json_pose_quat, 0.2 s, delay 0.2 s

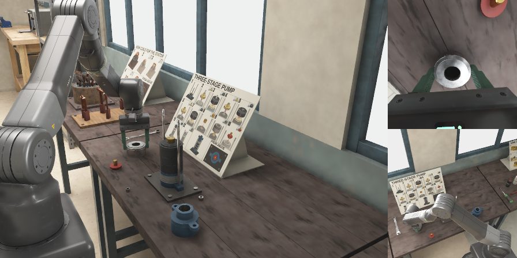R 485 437 34, 0 -1 -100, -94 34 0, 73. Base. Camera 32 -769 606, 47 80 -37, 86 -51 0
{"arm": {"position": [0.485, 0.437, 0.034], "rotation": [0.002, 0.576, -0.817, 0.003], "gripper": 0.073}, "base": [0.000, 0.000, 0.000]}

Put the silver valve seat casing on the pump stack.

{"arm": {"position": [0.485, 0.437, 0.066], "gripper": 0.063}}
